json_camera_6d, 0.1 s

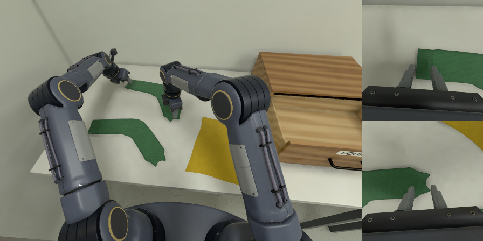R -35 -39 776, -1 57 82, 32 78 -54, 35. L -294 -214 911, 17 12 98, 97 17 -19, 35. Base. Camera 636, 0 -61 -79
{"right": {"position": [-0.035, -0.039, 0.776], "rotation": [0.947, -0.254, 0.194, 0.320, 0.780, -0.538], "gripper": 0.035}, "left": {"position": [-0.294, -0.214, 0.911], "rotation": [0.192, -0.978, 0.082, 0.966, 0.174, -0.190], "gripper": 0.035}, "base": [0.000, 0.000, 0.000]}

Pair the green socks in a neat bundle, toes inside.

{"right": {"position": [-0.036, -0.029, 0.792], "rotation": [0.947, -0.254, 0.195, 0.319, 0.781, -0.536], "gripper": 0.035}, "left": {"position": [-0.291, -0.212, 0.931], "rotation": [0.194, -0.978, 0.077, 0.966, 0.177, -0.191], "gripper": 0.035}, "base": [0.000, 0.000, 0.000]}
